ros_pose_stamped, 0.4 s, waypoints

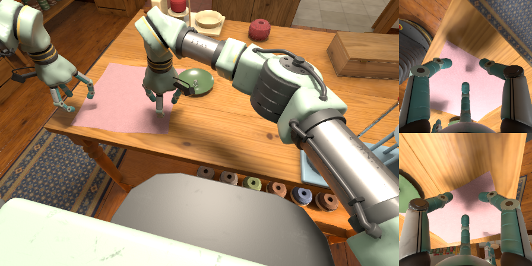R 483 229 863, 3 12 -99, -67 74 7, 56, tips 0 -36 147, 31 18 147, -31 18 146. L 441 503 860, 1 0 -100, 39 92 0, 60, tips 0 38 147, 33 -19 146, -33 -19 147. Camera 95 21 1333, 54 13 -83, 23 -97 0
right_pose: {position: {x: 0.4832, y: 0.2294, z: 0.8626}, orientation: {x: -0.355, y: 0.933, z: 0.049, w: 0.035}}
right_gripper: {position: 0.0562}
right_thumb: {thumb_x: 0.0000, thumb_y: -0.0358, thumb_z: 0.1465}
right_index: {index_x: 0.0314, index_y: 0.0184, index_z: 0.1467}
right_middle: {middle_x: -0.0315, middle_y: 0.0179, middle_z: 0.1464}
left_pose: {position: {x: 0.4407, y: 0.5031, z: 0.8604}, orientation: {x: 0.200, y: 0.980, z: 0.000, w: 0.004}}
left_gripper: {position: 0.0597}
left_thumb: {thumb_x: 0.0000, thumb_y: 0.0383, thumb_z: 0.1466}
left_index: {index_x: 0.0328, index_y: -0.0186, index_z: 0.1465}
left_middle: {middle_x: -0.0327, middle_y: -0.0187, middle_z: 0.1468}

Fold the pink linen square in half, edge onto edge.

right_pose: {position: {x: 0.4745, y: 0.2331, z: 0.8632}, orientation: {x: -0.320, y: 0.945, z: 0.066, w: 0.028}}
right_gripper: {position: 0.0560}
right_index: {index_x: 0.0314, index_y: 0.0186, index_z: 0.1469}
right_middle: {middle_x: -0.0318, middle_y: 0.0181, middle_z: 0.1463}
left_gripper: {position: 0.0604}
left_thumb: {thumb_x: 0.0000, thumb_y: 0.0388, thumb_z: 0.1465}
left_index: {index_x: 0.0331, index_y: -0.0187, index_z: 0.1466}
left_middle: {middle_x: -0.0331, middle_y: -0.0188, middle_z: 0.1468}
